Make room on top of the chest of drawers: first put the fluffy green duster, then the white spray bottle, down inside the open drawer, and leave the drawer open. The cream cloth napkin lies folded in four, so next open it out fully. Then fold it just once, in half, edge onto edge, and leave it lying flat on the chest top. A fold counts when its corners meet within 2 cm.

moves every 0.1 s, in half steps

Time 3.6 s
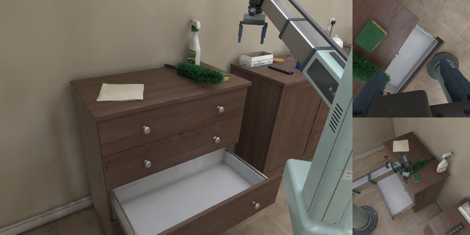C528 R589557565500600500598500478094e595510543

hold
R496500502
R489502505503500501500
R481504511505500502500
R473506517507500501500
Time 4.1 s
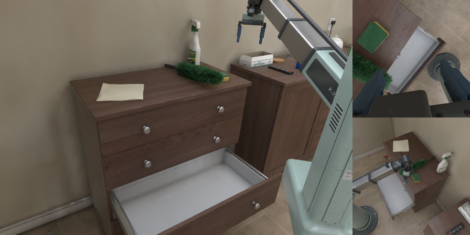C528 R587558566499600502598501478094e594511543

R459508526508496503500
R449510531508494503500
R433514541508488503500
R421516547507484501494
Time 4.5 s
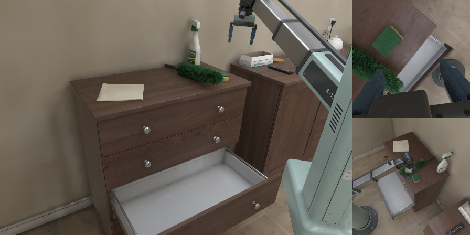C528 R577560573498600507598504483094e585513547

R413518551504478500500
R407518551502474499491
R406518554500470500500
R401520557497468499494
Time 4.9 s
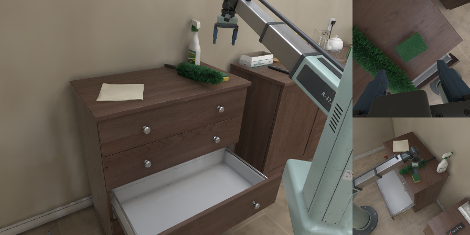C528 R558564584497600509600503501085e568516557

R403520556496466497500
R402520554496466497497
R401522557496466497500
R403520556496466497497
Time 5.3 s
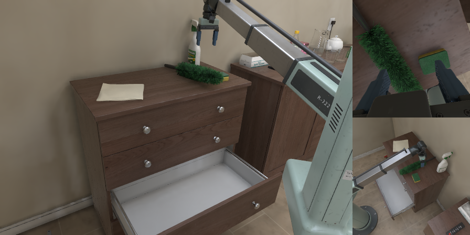C528 R537568596497600505597501526078e549519572

R404520555496466497500
R400520555496466497497
R408524553497468499500
R414530548497470499500
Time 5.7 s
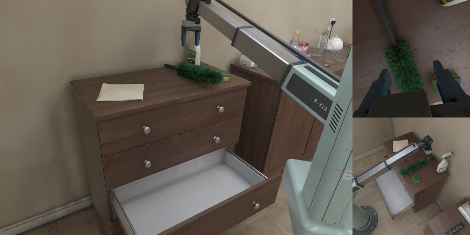C528 R517573608499600502588500548072e529522586

R427540542499474498500
R441550535499480498500
R457560525499484498500
R468564517499488498497
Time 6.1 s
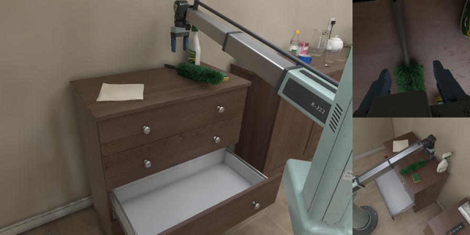C528 R504583615500600500579500562072e516531594

R482560509500494500500
R493556503
R498542501
R501532502
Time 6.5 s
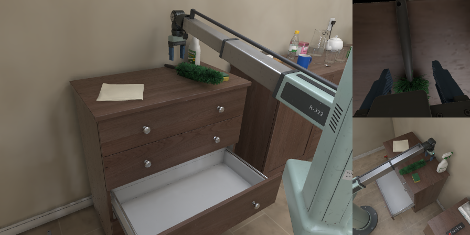C528 R501595617500600500577500564069e514542595

R500518500
hold
R500500500
hold
R500500500500500500495
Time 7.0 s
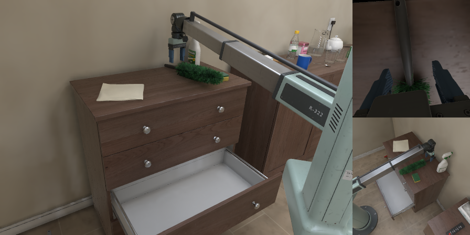C528 R501597617500600500577500564069e514544595

R499504498
R496512497500504500476
R494526496500508500500
R494538496500510500500
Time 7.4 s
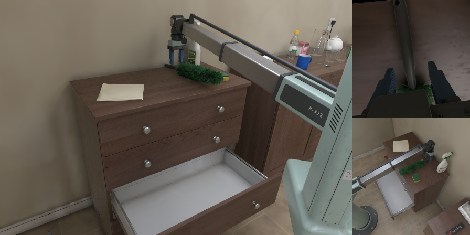C528 R500601616500600500579500561051e513546595

R496546497500508500500
R496546497
R497538499
R500524500
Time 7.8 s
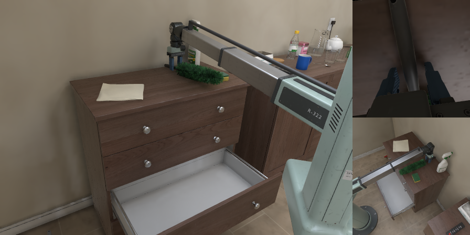C528 R500609616500600500581500559045e513554594

R500514500
R500506500
hold
R500500500500500500460
R500500500500500500460
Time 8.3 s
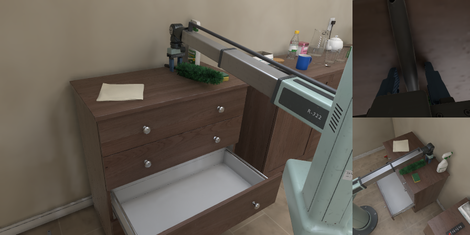C528 R500611616500600500581500559045e513556594

R500500500500500500460
R500500500498500501460
hold
hold
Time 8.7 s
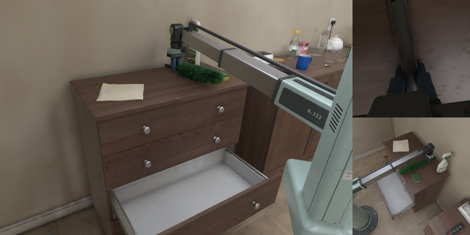C528 R500611616500600499581501559022e513556595

hold
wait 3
R503492496
R505480493
R509466487
